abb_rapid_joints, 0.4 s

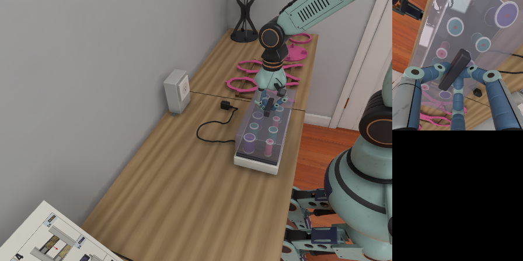R joints 14 -10 132 4 47 -17, 280 -68 167, 0 0 -100, 100 1 0, 11, tips 0 -21 146, 6 6 142, -8 6 142. Torso joints 155. Base. Camera 193 627 716, 34 -64 -69, -92 -39 -9
MoveAbsJ [13.7,-9.9,131.6,3.6,47.3,-16.6], vmax, fine, tool0;
g_MoveTo 10.6;
Set_thumb [0.0,-21.5,145.7];
Set_index [5.8,6.4,142.3];
Set_middle [-7.7,6.2,142.2];
Set_torso [155.0];
Set_base [0.0,0.0,0.0];

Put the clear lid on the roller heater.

MoveAbsJ [13.6,-9.2,131.7,3.7,46.5,-18.1], vmax, fine, tool0;
g_MoveTo 8.3;
Set_thumb [1.0,8.4,126.9];
Set_index [2.8,-13.7,134.2];
Set_middle [-6.4,-12.9,135.0];
Set_base [0.0,0.1,0.0];
